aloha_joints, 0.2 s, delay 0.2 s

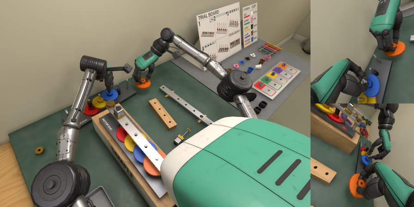R joints 122 34 -88 50 127 -84 -62, 687 -187 83, 1 4 -100, 17 98 5, 17, tips 15 33 125, 24 64 125, 7 66 125, -10 42 58, -22 41 53. L joints 117 11 -75 57 78 -69 14, 725 -29 93, 2 -1 -100, -84 54 -2, 7, tips 16 -32 125, 24 -51 125, 7 -57 125, -10 -43 56, -21 -41 51. Torso joints 83. Base. Camera 201 189 621, 48 -46 -75, -62 -78 8
[2.050, 0.193, -1.311, 0.994, 1.355, -1.210, 0.238, 0.07, 0.016, -0.032, 0.125, 0.024, -0.051, 0.125, 0.007, -0.057, 0.125, -0.010, -0.043, 0.056, -0.021, -0.041, 0.051, 2.133, 0.596, -1.537, 0.869, 2.216, -1.458, -1.089, 0.18, 0.015, 0.033, 0.125, 0.024, 0.064, 0.125, 0.007, 0.066, 0.125, -0.010, 0.042, 0.058, -0.022, 0.041, 0.053, 0.083, 0.000, 0.000, 0.000]

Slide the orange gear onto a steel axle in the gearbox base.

[2.056, 0.187, -1.307, 0.982, 1.357, -1.218, 0.233, 0.00, 0.015, -0.041, 0.122, 0.024, -0.050, 0.125, 0.006, -0.050, 0.122, -0.010, -0.043, 0.056, -0.021, -0.041, 0.051, 2.135, 0.597, -1.537, 0.870, 2.217, -1.458, -1.088, 0.02, 0.015, 0.040, 0.123, 0.023, 0.060, 0.124, 0.006, 0.062, 0.124, -0.010, 0.043, 0.057, -0.022, 0.040, 0.053, 0.083, 0.000, 0.000, 0.000]
